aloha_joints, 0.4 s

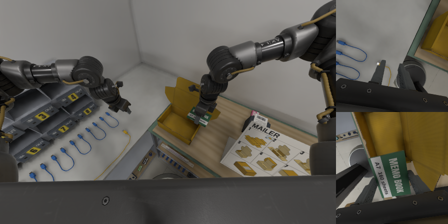R joints 108 24 -115 122 -67 5 132, 436 -172 237, -1 0 -100, 81 -59 -1, 74. L joints 93 39 -101 118 -73 -13 -38, 501 227 206, 21 -9 -97, -43 -91 0, 32. Torso joints 829. Base. Head -1 54. Camera 124 -1 715, 58 -1 -81, -2 -100 0
[1.623, 0.684, -1.768, 2.058, -1.270, -0.226, -0.662, 0.29, 1.887, 0.415, -2.012, 2.136, -1.161, 0.094, 2.302, 0.67, 0.829, 0.000, 0.000, 0.000, -0.020, 0.951]

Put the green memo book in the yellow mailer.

[1.625, 0.683, -1.767, 2.057, -1.271, -0.222, -0.662, 0.29, 1.786, 0.198, -2.008, 1.848, -1.136, 0.103, 2.251, 0.62, 0.828, 0.000, 0.000, 0.000, -0.019, 0.951]
